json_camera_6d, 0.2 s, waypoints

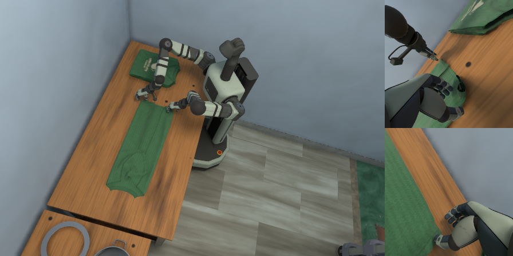R -362 -207 1930, -15 45 88, -99 -9 -13, 38, tips 13 14 104, 18 64 105, 3 64 105, -11 64 102. L -134 -131 1930, -15 47 87, 96 28 2, 37, tips 13 -14 105, 18 -64 105, 3 -64 105, -11 -64 102. Base. Camera 1693, 16 -46 -87
{"right": {"position": [-0.362, -0.207, 1.930], "rotation": [-0.020, 0.886, -0.463, -0.988, -0.089, -0.128], "gripper": 0.038, "thumb": [0.013, 0.014, 0.104], "index": [0.018, 0.064, 0.105], "middle": [0.003, 0.064, 0.105], "ring": [-0.011, 0.064, 0.102]}, "left": {"position": [-0.134, -0.131, 1.930], "rotation": [0.236, -0.834, 0.499, 0.959, 0.282, 0.017], "gripper": 0.037, "thumb": [0.013, -0.014, 0.105], "index": [0.018, -0.064, 0.105], "middle": [0.003, -0.064, 0.105], "ring": [-0.011, -0.064, 0.102]}, "base": [0.000, 0.000, 0.000]}

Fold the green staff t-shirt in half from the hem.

{"right": {"position": [-0.365, -0.200, 1.941], "rotation": [-0.025, 0.887, -0.460, -0.987, -0.094, -0.127], "gripper": 0.038, "thumb": [0.013, 0.014, 0.104], "index": [0.018, 0.064, 0.105], "middle": [0.003, 0.064, 0.105], "ring": [-0.011, 0.064, 0.102]}, "left": {"position": [-0.139, -0.124, 1.941], "rotation": [0.236, -0.834, 0.498, 0.959, 0.281, 0.016], "gripper": 0.038, "thumb": [0.013, -0.014, 0.104], "index": [0.018, -0.064, 0.105], "middle": [0.003, -0.064, 0.105], "ring": [-0.011, -0.065, 0.102]}, "base": [0.000, 0.000, 0.000]}
